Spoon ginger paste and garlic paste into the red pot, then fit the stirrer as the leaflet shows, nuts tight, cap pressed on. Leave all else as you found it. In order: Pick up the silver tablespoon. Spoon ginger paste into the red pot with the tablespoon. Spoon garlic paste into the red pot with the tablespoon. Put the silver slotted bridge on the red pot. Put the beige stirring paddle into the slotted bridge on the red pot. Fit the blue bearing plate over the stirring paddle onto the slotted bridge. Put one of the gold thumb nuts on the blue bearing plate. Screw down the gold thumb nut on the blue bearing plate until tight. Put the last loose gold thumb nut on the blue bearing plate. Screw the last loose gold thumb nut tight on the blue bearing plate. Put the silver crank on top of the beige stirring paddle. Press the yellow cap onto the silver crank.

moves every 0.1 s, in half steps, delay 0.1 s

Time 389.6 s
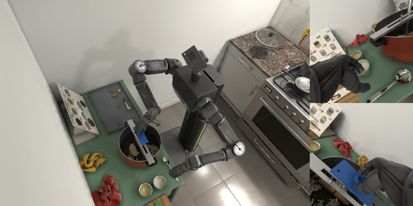C553 R499837437499600498414498450016t512525604i520554605m505553605r491536547l482535543e490763514 L556871387489597521588500548035t513485605i518437605m503437605r490436602l476434592e653831413

R501500502497496499500
R501502502496494498500
R499506503
R499510503
R499512503500498500500
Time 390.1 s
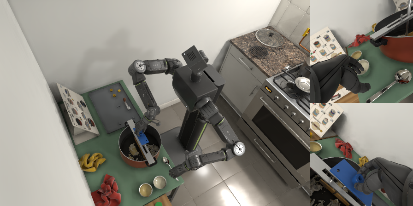C553 R499838437500600496415498447017t512524604i520554605m506553605r491536547l482535543e489763514 L556871387489597521588500548035t513485605i518437605m503437605r490436602l476434592e653831413

R499512503
R499512503
R501512502
R501512502
R499512503
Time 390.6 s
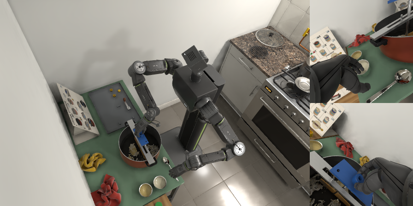C553 R499841437500600496415498447017t512524604i520554605m506553605r491536547l482535543e489765514 L556871387489597521588500548035t513485605i518437605m503437605r490436602l476434592e653831413

R500512504
R500510504
R502510503
R501510502
R501512502
